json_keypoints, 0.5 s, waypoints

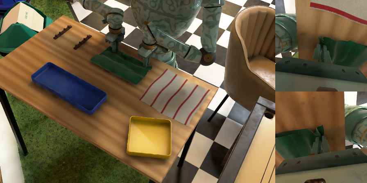R 291 -91 13, 0 1 -100, -100 -2 0, 8. L 280 101 13, 0 -1 -100, 100 0 0, 8. Base. Camera 1307 656 1127, -57 -33 -75, -57 82 7
{"right": {"points": [291.4, -92.8, 133.3, 305.0, -91.1, 13.3, 276.9, -91.5, 13.4]}, "left": {"points": [280.5, 102.8, 133.4, 294.3, 101.4, 13.4, 266.5, 101.5, 13.4]}, "base": [0.0, 0.0, 0.000]}

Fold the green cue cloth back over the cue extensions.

{"right": {"points": [294.2, -93.8, 133.0, 308.0, -92.8, 12.9, 279.9, -93.1, 13.0]}, "left": {"points": [282.8, 104.1, 134.7, 294.5, 102.6, 14.7, 271.2, 102.7, 14.7]}, "base": [0.1, 0.0, 0.000]}
